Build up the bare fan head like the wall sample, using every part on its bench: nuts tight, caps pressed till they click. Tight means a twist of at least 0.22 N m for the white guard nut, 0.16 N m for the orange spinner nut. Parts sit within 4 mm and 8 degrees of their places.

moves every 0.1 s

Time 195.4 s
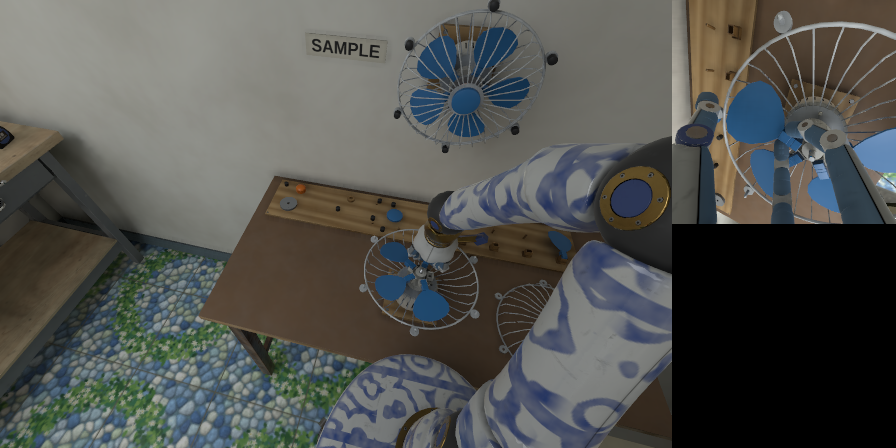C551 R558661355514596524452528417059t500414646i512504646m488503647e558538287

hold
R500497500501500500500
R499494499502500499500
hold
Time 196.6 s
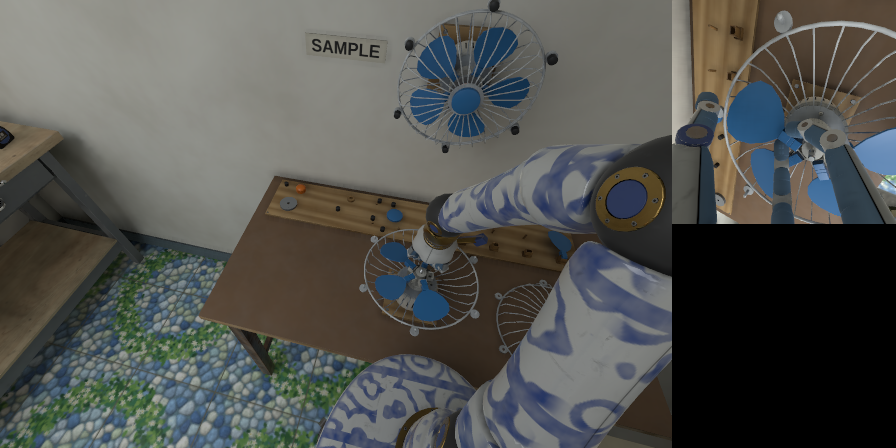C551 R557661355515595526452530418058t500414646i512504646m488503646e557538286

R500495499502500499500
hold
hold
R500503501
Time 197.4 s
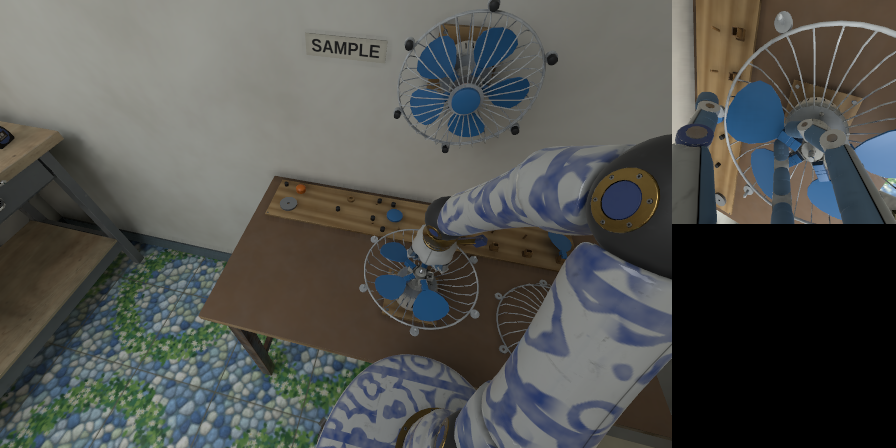C551 R557661355516595528452532418058t500414646i512503646m488503646e556538286

hold
R500503500499501500500
R500506500
R500507500
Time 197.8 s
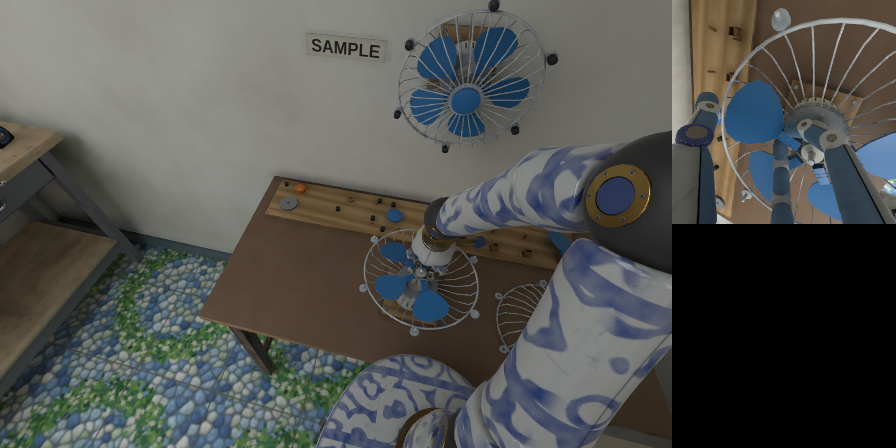C551 R557663354516595527452531418058t500414646i512503646m488502646e556538287

R500505500
hold
R500501500
hold
hold
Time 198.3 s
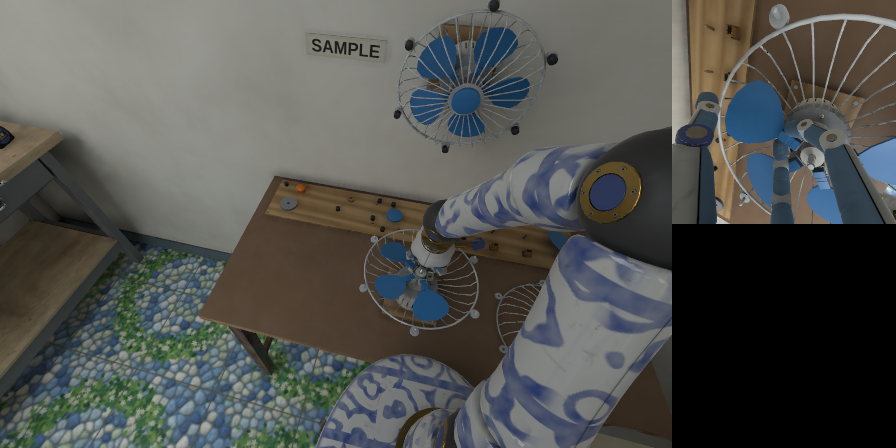C551 R557664355516595527452531418058t500414646i512503646m488502646e556539289

Ri506504499m494504499
hold
R500500500499500500500i506504499m494504499
Ri506504499m493504500
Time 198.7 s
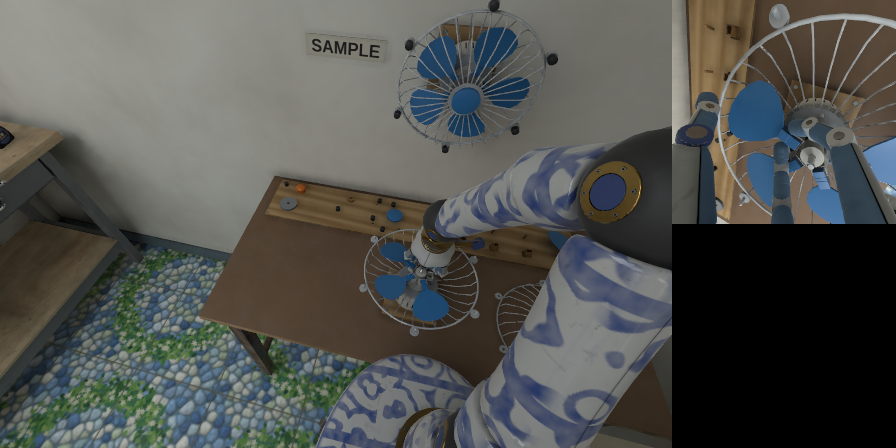C551 R557664355516595526452531418065t500414646i517506645m483506645e556539289

Ri505505501m495505501
Ri503504501m498504501
Ri501503502
Ri499503503m501504502
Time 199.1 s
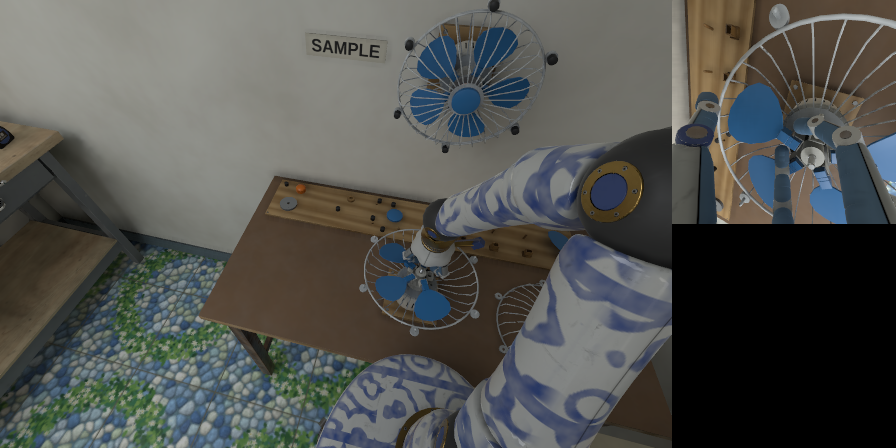C551 R557664355516595526451530418072t500414646i521509646m479509646e556539289

Ri498504502m501505502
Ri498505502m501506502
Ri498506501
Ri498506500
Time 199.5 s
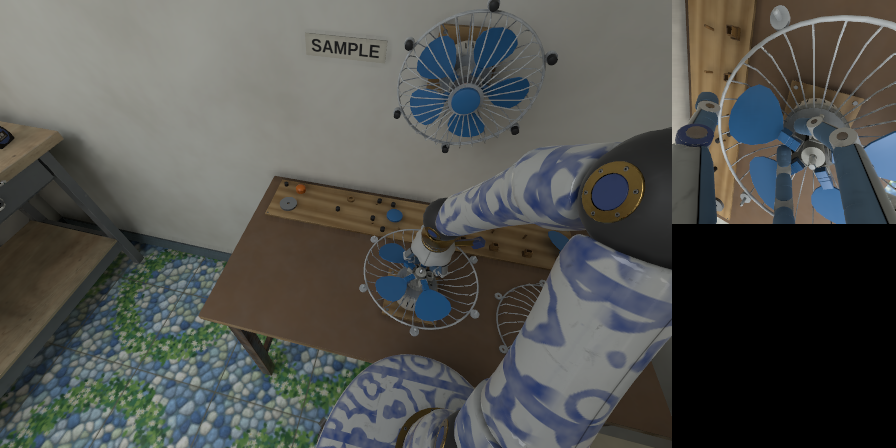C551 R557664355516595526451530418072t500414646i520511648m480512648e556539289

Ri498506499m501503500
R499495499t500501500i499505497m501502499
R498484498i500505497m500500498
R500477499501504501500i502502498m499498498
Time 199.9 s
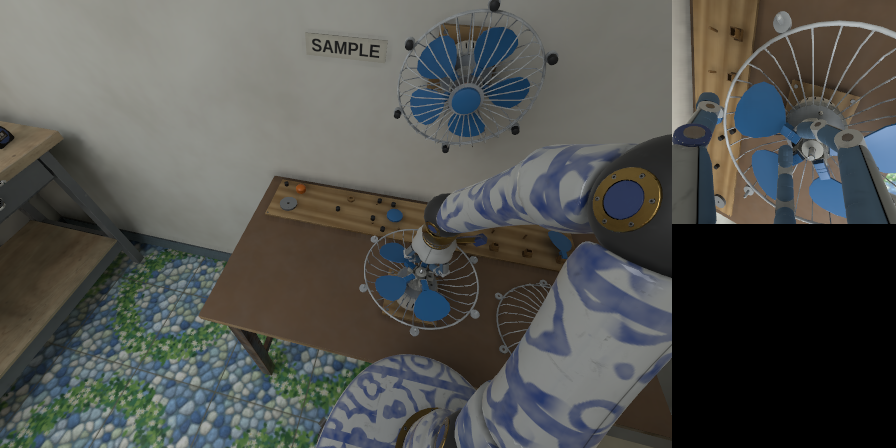C551 R557661354516595526451530418072t500415646i518515645m481513647e556538286

R506476501502510503500i502498501
R515482504503521507500i501496502m499499501
R525489504505536511500m500500501
R532494505506546514500
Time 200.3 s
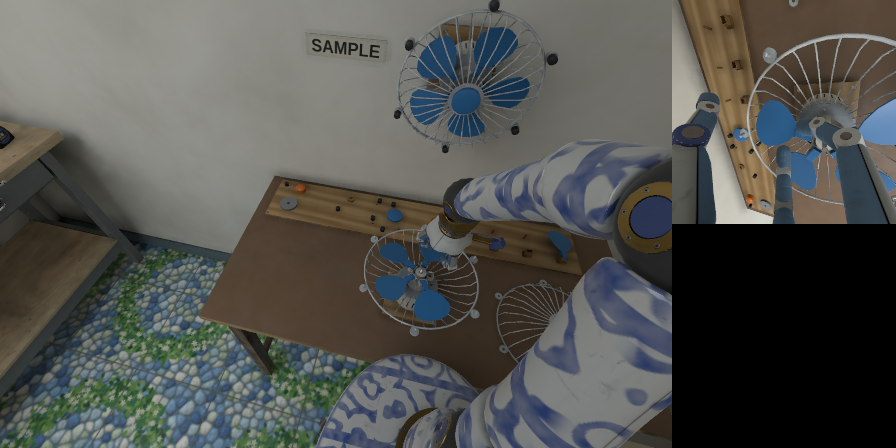C551 R565653355515596525420527447072t500415646i520512647m480511647e556536280

R535498506507550515500
R536501508507550514500
R536501509507550514500
R535501508507550514500
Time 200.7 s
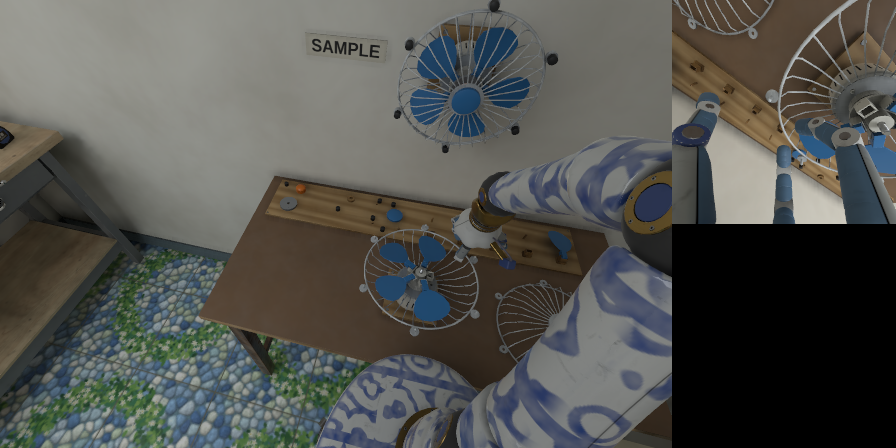C551 R578653358513596525401510510072t500415646i520511647m480511647e560537283

R534503507507550514500
R534506507507550514500
R535507507507550514500
R536508507506550514500
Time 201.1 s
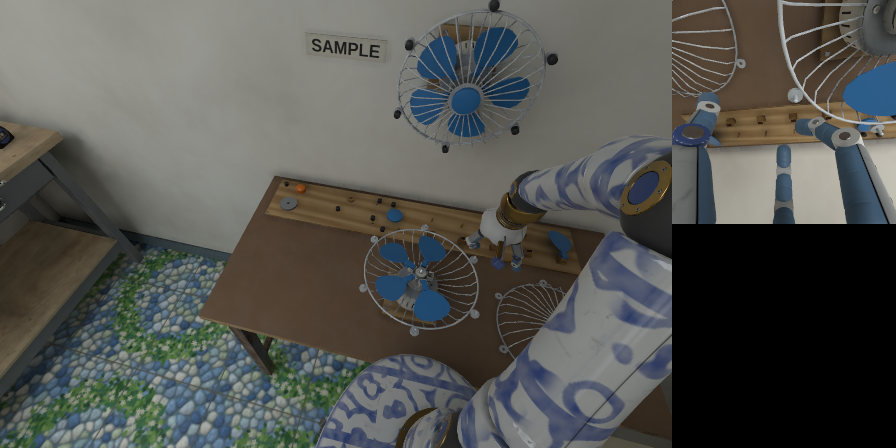C551 R594656362511596526442485580071t500415646i520511647m480511647e565540288

R535510507506550514500
R534511507506550514500
R533512506506549514500
R532513506506550514500
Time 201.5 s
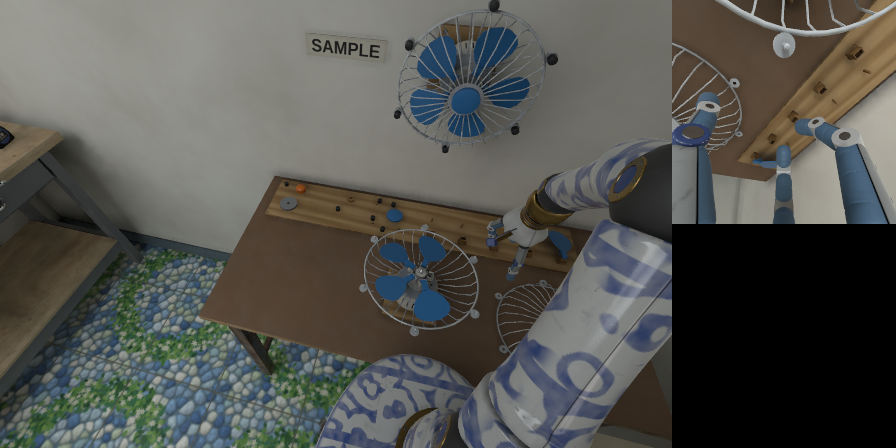C551 R607660365509596526507473596071t500415646i520511647m480511647e570546295

R532515506506550514500
R532515507506550514500
R533513507506550514500
R533512507505550514500
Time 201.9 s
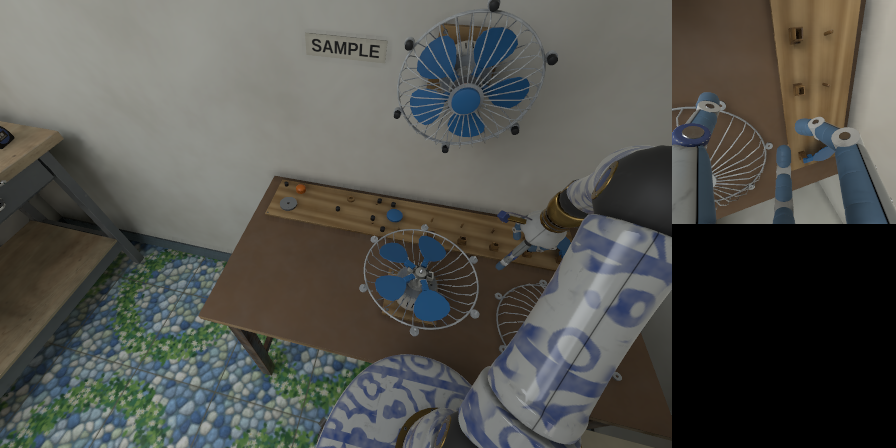C551 R623667369508596527581478554071t500415646i520511647m480511647e576553303

R533511507505550514500
R533511507505550514500
R533510507505551514500
R533510507505551513500
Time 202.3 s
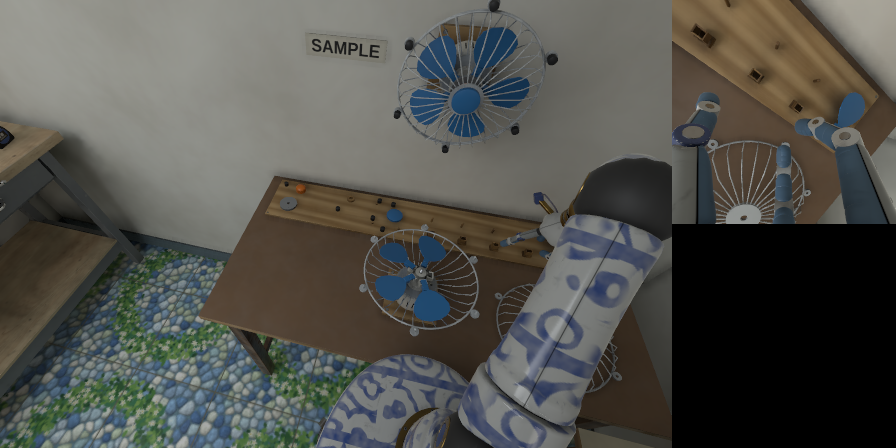C551 R635671372508596527599495491071t500415646i520511647m480511647e580563311

R532510508504550513500
R533510508504550513500
R534509508504551513500
R535508509504550513500
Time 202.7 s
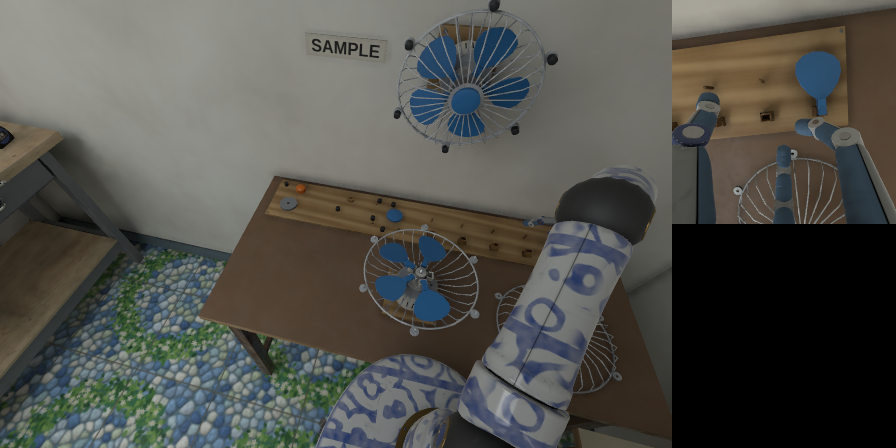C551 R652675375508596526557516420071t500415646i520511647m480511647e586576317

R535508510504550513500
R534510510504549513500
R532512508504546512500
R524514506503535508500
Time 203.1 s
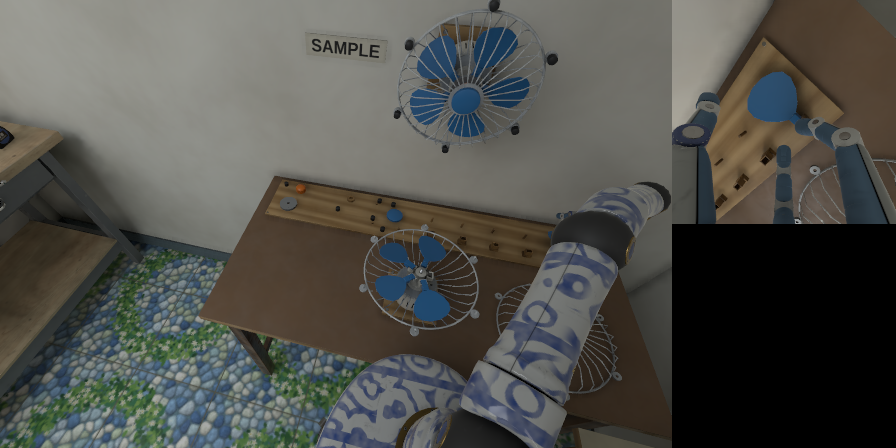C551 R666680378508597524490525404071t500415646i520511647m480511647e595595319

R513515503502519504500
R505512501501507501500
hold
hold
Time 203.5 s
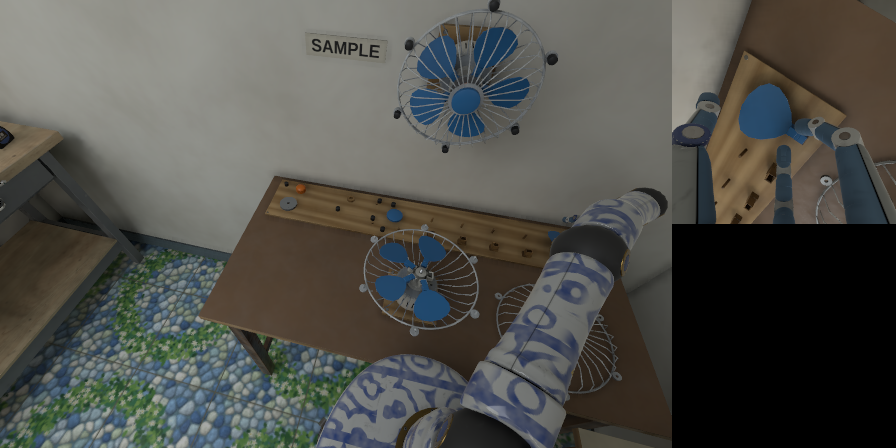C551 R668684379508597524478526406071t500415646i520511647m480511647e598602319

hold
R499503499t500499500
R498507499
R498509500
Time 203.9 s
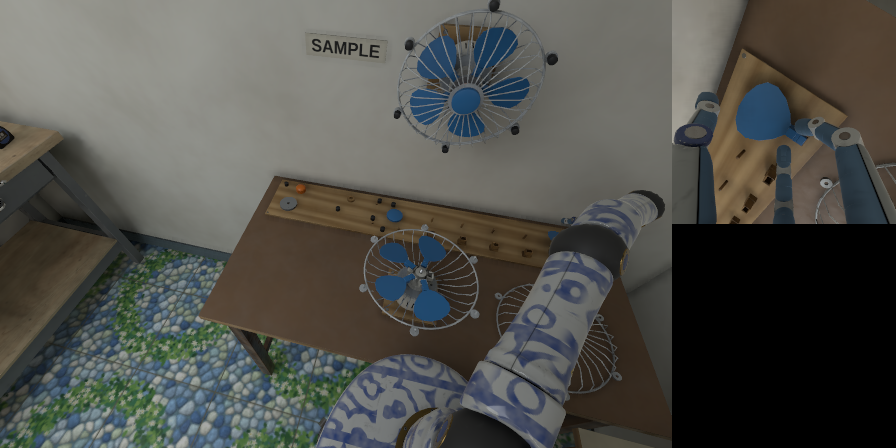C551 R667686379508597525479526406072t500414646i520511647m480511647e598602319

R499510500
R500509500
R500507500
hold
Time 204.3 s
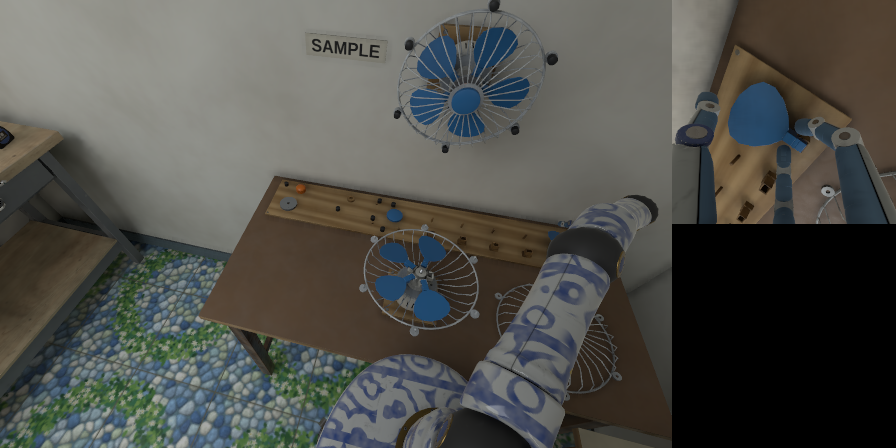C551 R667690379508597524479526406072t500414646i520511647m480511647e598604319

hold
hold
Ri492496500m508495499
Ri491495499
Ri491495499m509495499
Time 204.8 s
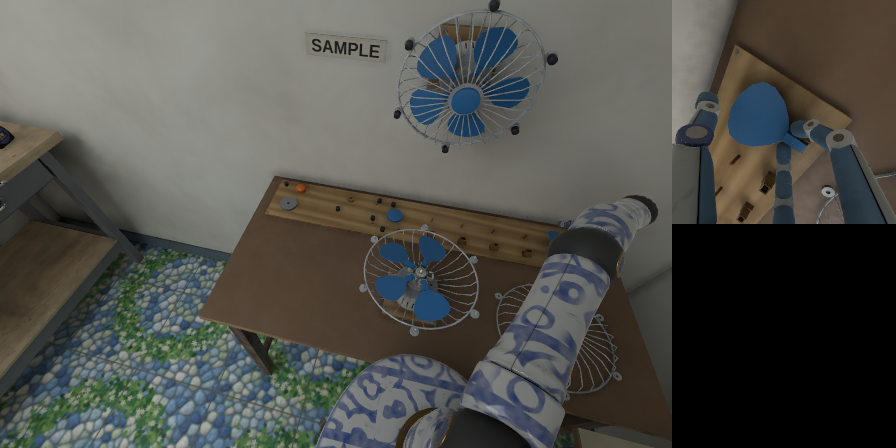C551 R667689379508597525479526406063t500414646i514508647m486508646e598604319

Ri490494496m509495497
Ri489494495m510495497
R500500500i489494495m511495496
Ri489495495
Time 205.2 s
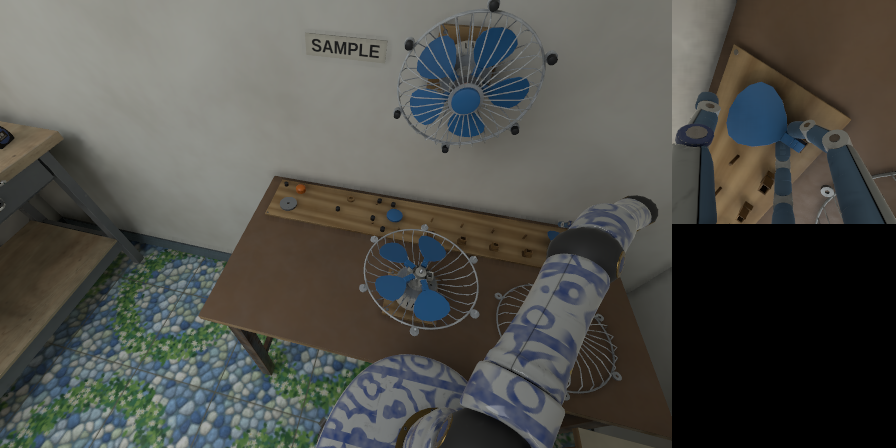C551 R667690379508597524479526406059t500414646i513506647m488505646e598604319

Ri489496495m510497496
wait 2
R499489501
R497478501500497499500
R487474501499483495500
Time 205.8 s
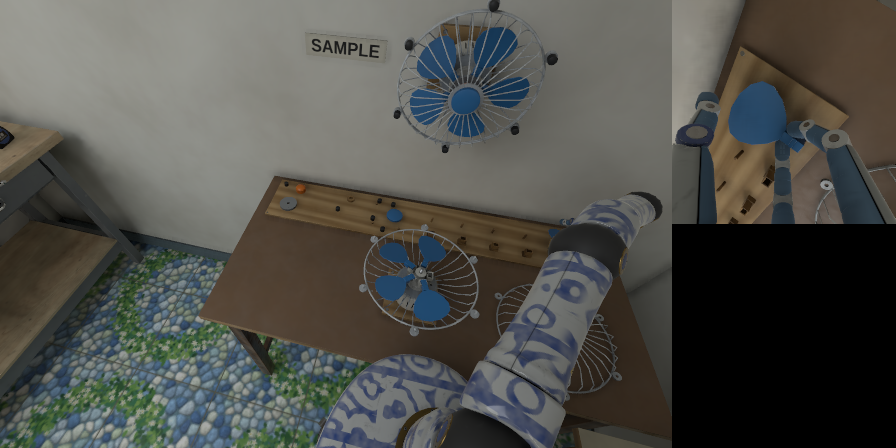C551 R667685379508597525480526405059t500414646i513505646m488504646e597601319

R476476501498467491500
R467477500496455489500
R463478499496450487500
R462479499496448487500
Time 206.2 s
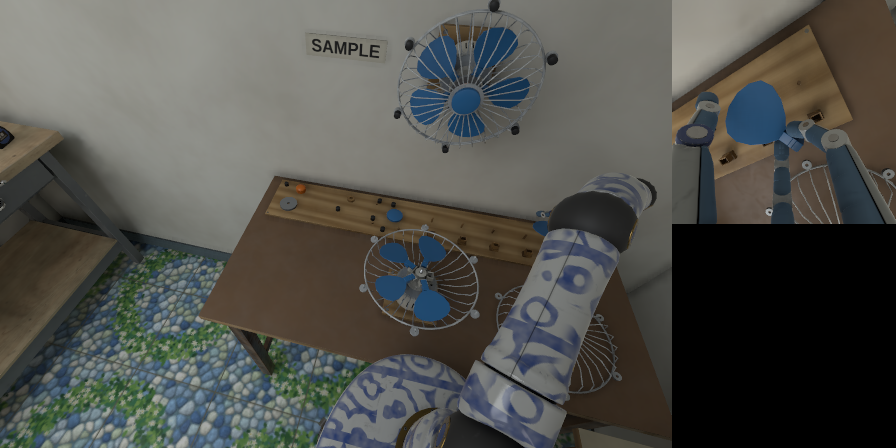C551 R654675379509596526541521411059t500414646i513504646m488503646e588583320

R461479499495447487500
R462479498495447487500
R463478497496447487500
R464477495496448487500
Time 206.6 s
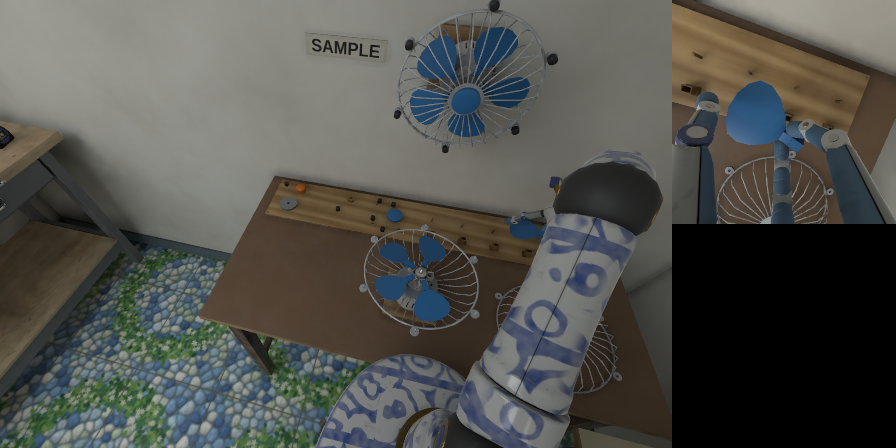C551 R638666379508596527594502467059t500414646i513504646m488503646e579567315

R463476493495448487500
R464476491495448487500
R466476490495448487500
R466476489494448487500
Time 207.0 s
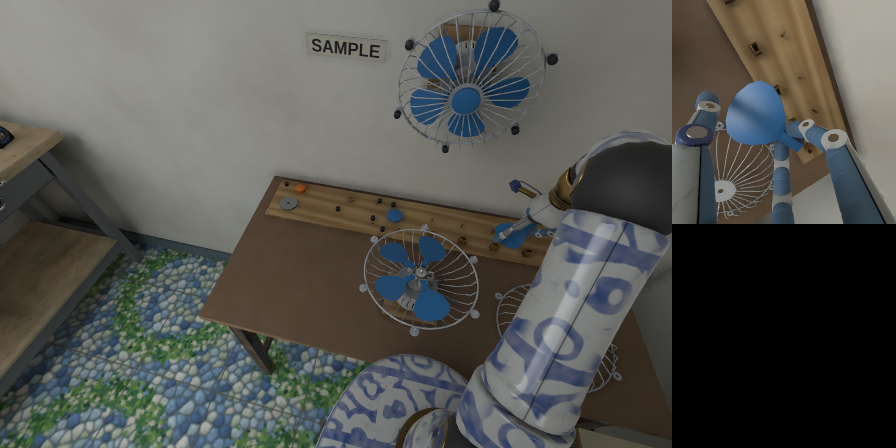C551 R623658376507596527593484533059t500414646i513504646m488503646e572554306

R465477488493448486500
R465481484493448487500
R465484482492448487500
R463489481490448487500
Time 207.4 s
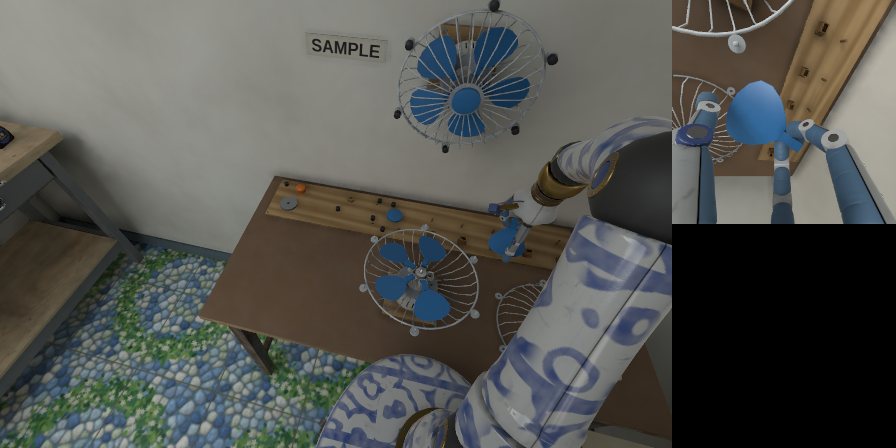C551 R606648369508597523529476593059t500414646i513504646m488503646e565544295

R459494481489449487500
R457498478487450488500
R457500476486451489500
R455503475484451489500
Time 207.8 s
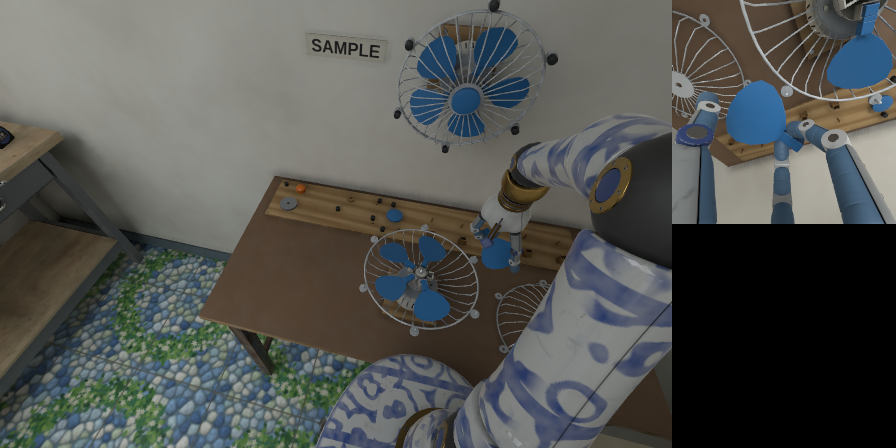C551 R588647359513598513454494589059t500414646i513504646m488503646e557538287

R453506476482452490500
R453509477481454492500
R455511478481458493500
R465514482484467495500
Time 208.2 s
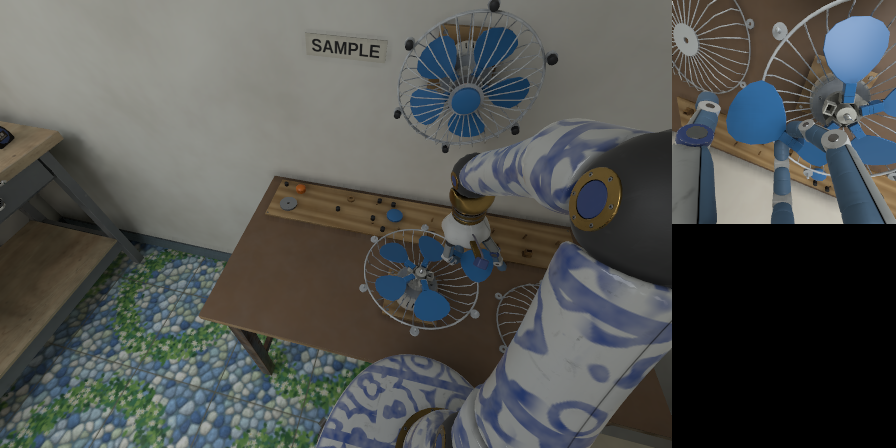C551 R569650348522598499410520538059t500414646i513504646m488503646e551537285

R476517487489477497500
R488518494494488499500
R496517498
R500511500
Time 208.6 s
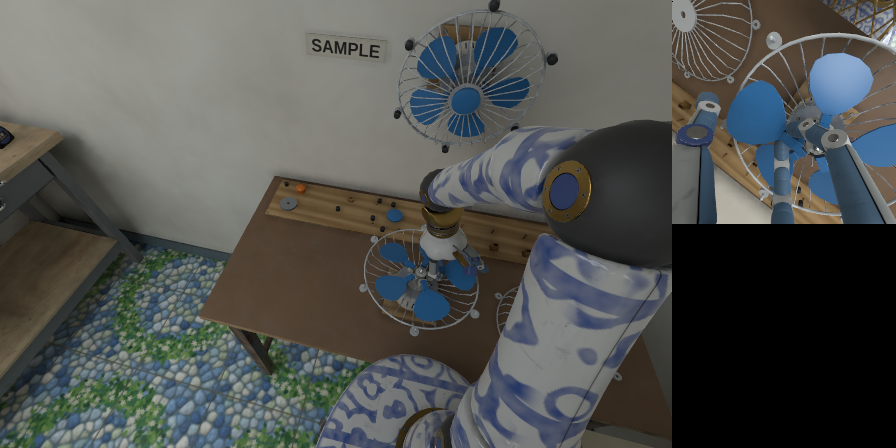C551 R563658344525597494405526514059t500414646i513504646m488503646e550539290

hold
hold
hold
R498502500501501498500
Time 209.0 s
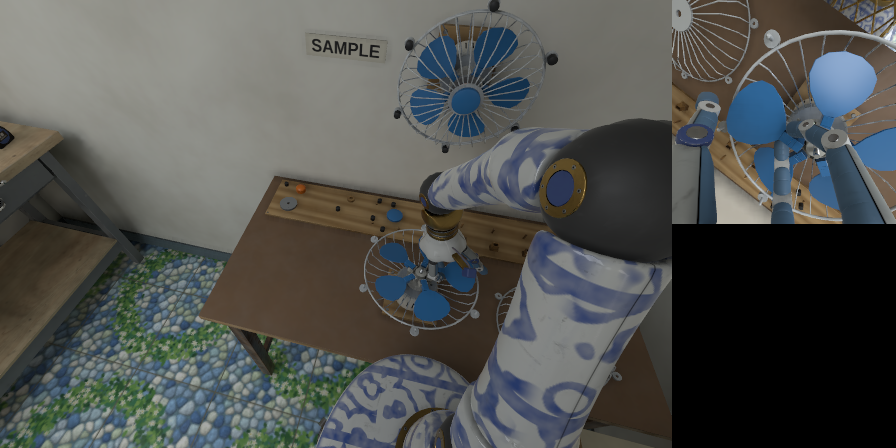C551 R563659344525597494405526515059t500414646i513504646m488503646e550539291

R496504500501501496500
R496504500
R499502500
R501503500
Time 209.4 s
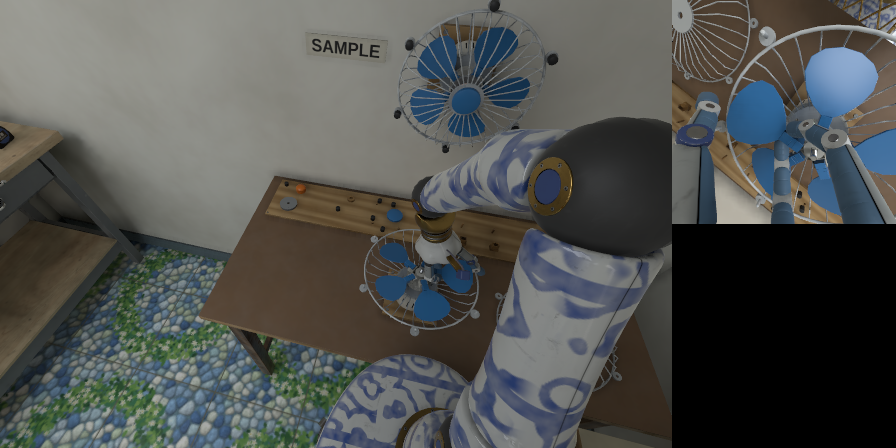C551 R562660344529596494406529516059t500414646i513504646m488503646e548540292

R501505500
R500504500
hold
R500500500
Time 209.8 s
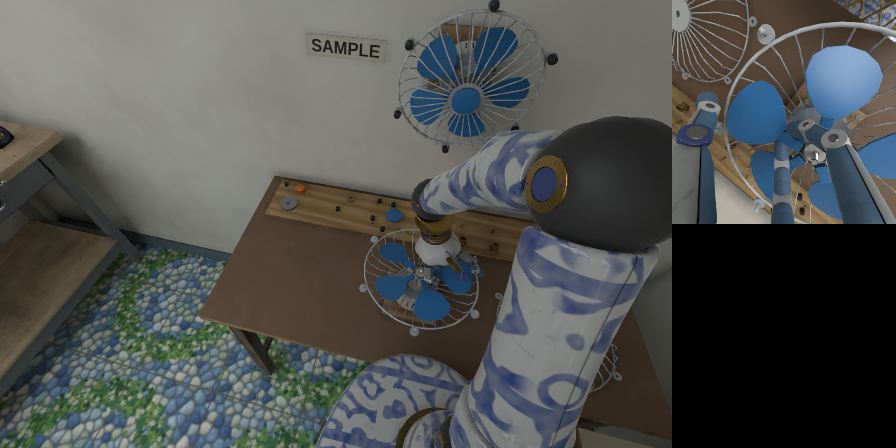C551 R562662344529596494406529516059t500414646i513504646m488503646e549540293

hold
hold
R500503500500501499500
R500505500
R500506500
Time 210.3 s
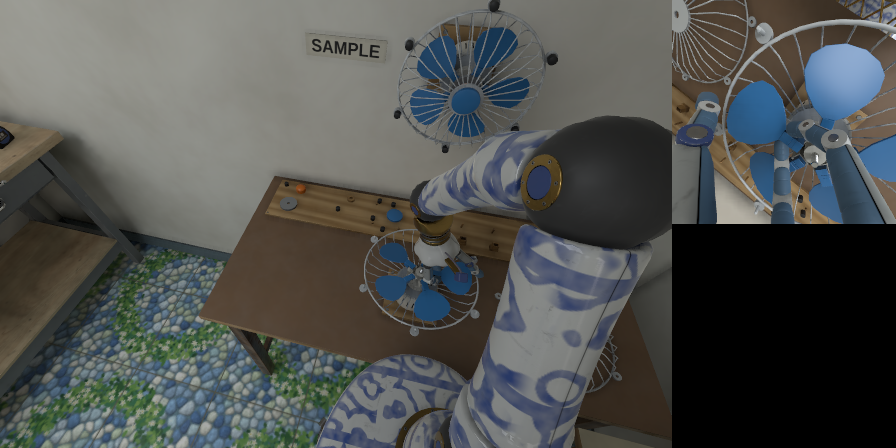C551 R562663344529595494406530517059t500414646i513504646m488503646e548541295

R500505499
hold
hold
hold
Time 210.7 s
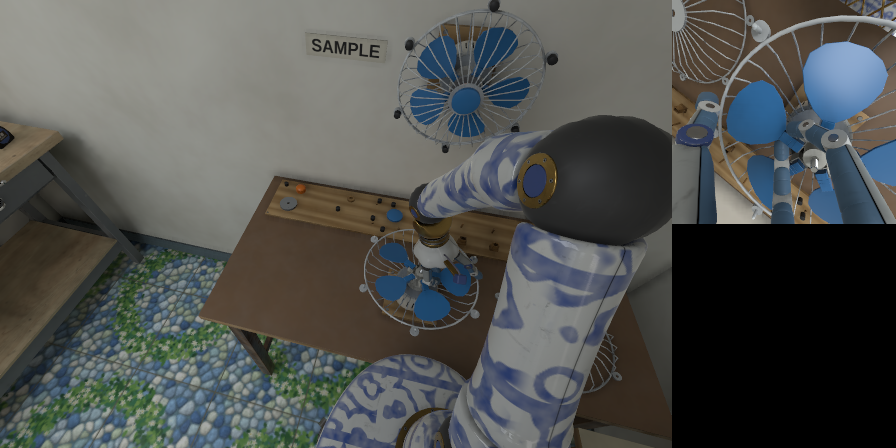C551 R562664344529595494406530517059t500414646i513504646m488503646e548541295

Ri506504499m494504499
hold
Rm494504499
Ri508505501m493504500
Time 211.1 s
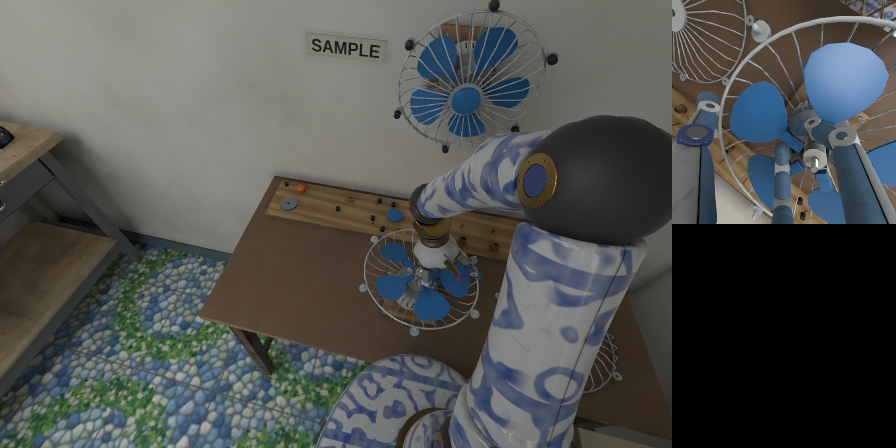C551 R562664344529595494406530517067t500414646i518508645m483507645e548541295

Ri504504501m495504501
Ri502503501m497503501
Ri500503502m498504502
Rm498505503
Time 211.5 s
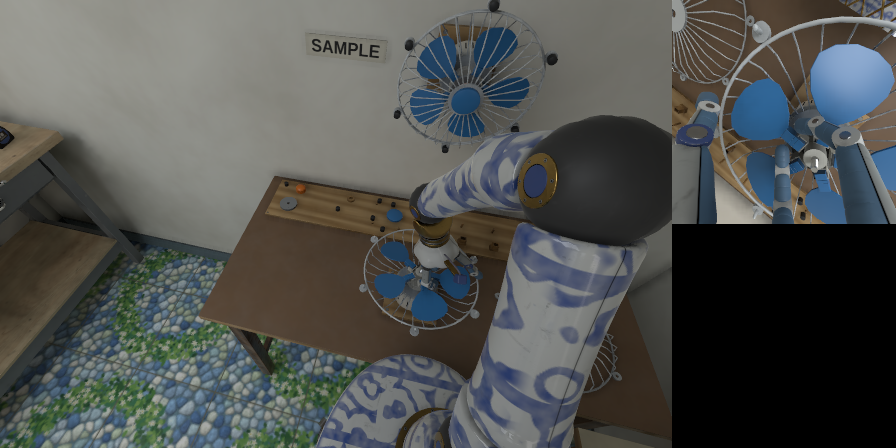C551 R562664344529595494406530517072t500414646i521510646m480509646e548541295

Ri499503502m498506503
Ri498503501m499507503
Ri497502500m500506501
Ri497502498m502504499
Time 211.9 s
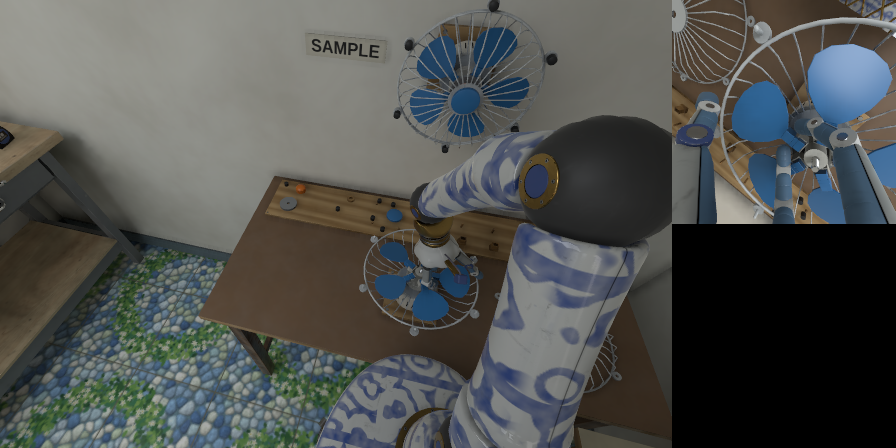C551 R562664344529595494406530517073t500414646i519511648m478512648e548541295

Ri499501497m503503497
Ri501501498m501502498
Ri504501498m501500497
R500495500t500501500i506501501m499499499
R501485501i507501502m498498500
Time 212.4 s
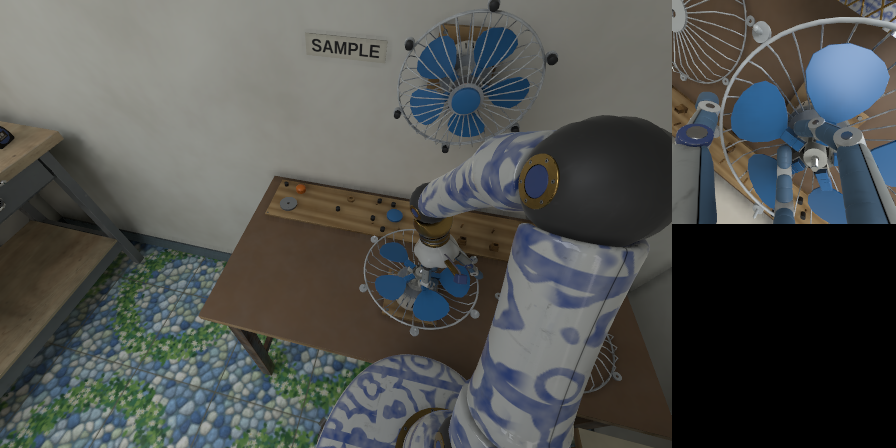C551 R562663344529595494406530517071t500414646i520511644m481511645e548541295

R502475501i503500503m498499502
R501471500i498500502m500500502
R500474500i496500500m501501501
R499482500500500500500
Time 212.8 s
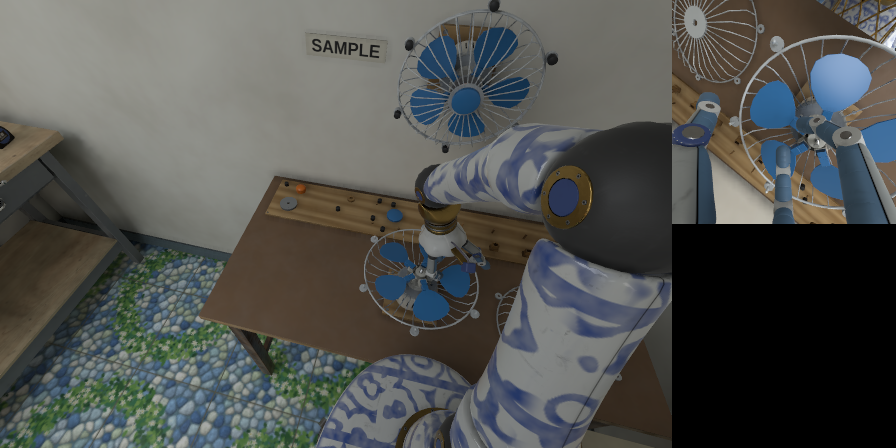C551 R562652344529595494406530517073t500415646i522511647m480511647e548537287

R499489499
Ri499500500
hold
hold
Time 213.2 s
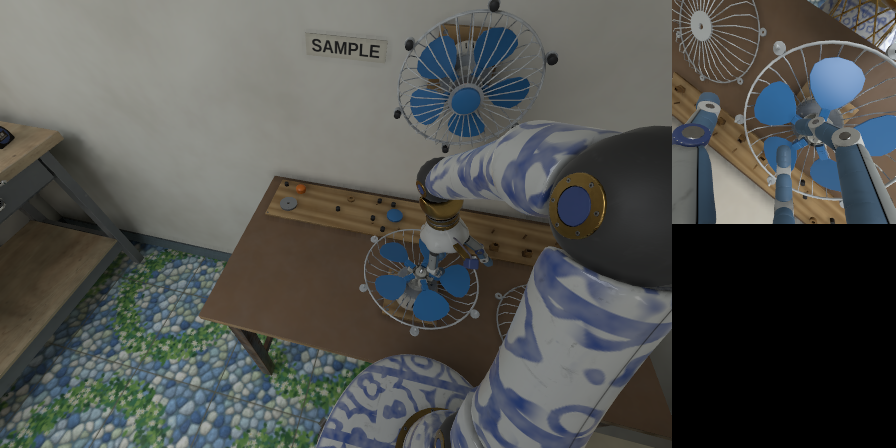C551 R562650344529595494406530517071t500415646i520511647m480511646e548537285

hold
B501502500
B504510500
B508522500
